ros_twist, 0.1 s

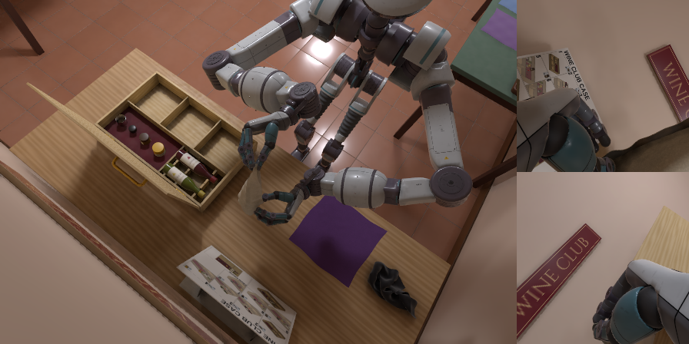R 804 -15 1362, 88 45 -18, 45 -89 0, 0, tips 21 49 154, 30 65 155, 6 64 155. L 813 40 1098, 59 -79 18, -80 -60 0, 18, tips 22 -38 153, 30 -76 155, 5 -77 155. Base. Camera 1155 171 2197, -37 -18 -91, -59 81 8

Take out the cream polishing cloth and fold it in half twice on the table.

right_twist: {linear: {x: 0.000, y: 0.000, z: 0.000}, angular: {x: 0.00, y: 0.00, z: 0.00}}
right_gripper: {position: 0.000}
right_thumb: {thumb_x: 0.000, thumb_y: 0.000, thumb_z: 0.000}
right_index: {index_x: 0.000, index_y: 0.000, index_z: 0.000}
right_middle: {middle_x: 0.000, middle_y: 0.000, middle_z: 0.000}
left_twist: {linear: {x: -0.013, y: -0.003, z: 0.000}, angular: {x: 0.00, y: 0.00, z: 0.00}}
left_gripper: {position: 0.008}
left_thumb: {thumb_x: 0.000, thumb_y: 0.000, thumb_z: 0.000}
left_index: {index_x: 0.000, index_y: 0.017, index_z: 0.000}
left_middle: {middle_x: 0.000, middle_y: 0.019, middle_z: -0.001}
cmd_vel: {linear: {x: 0.000, y: 0.000}, angular: {z: 0.00}}
